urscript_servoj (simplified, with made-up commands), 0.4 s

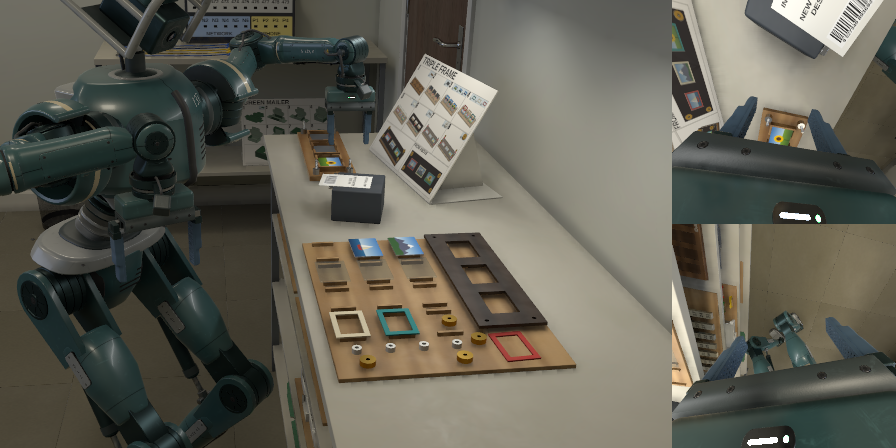R joints 119 72 -101 131 -72 97 -95, 320 -273 939, 0 0 -100, -44 -90 0, 110. L joints 75 120 -64 124 -76 97 -45, 212 494 933, 0 0 -100, -77 -63 0, 72. Torso joints 279. Base. Camera 1156 -1135 1513, -47 79 -39, 85 52 3
right: servoj([2.0717, 1.2602, -1.7583, 2.2878, -1.2629, 1.6887, -1.6578])
right: rq_move(0)
left: servoj([1.3173, 2.1028, -1.1090, 2.1611, -1.3297, 1.6989, -0.7832])
left: rq_move(88)
set_torso([0.279])
set_base([0.000, 0.000, 0.0000])

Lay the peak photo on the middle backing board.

left: servoj([1.2291, 1.7275, -0.9512, 2.1406, -1.3710, 1.7744, -0.4366])
set_base([0.000, 0.000, -0.0002])
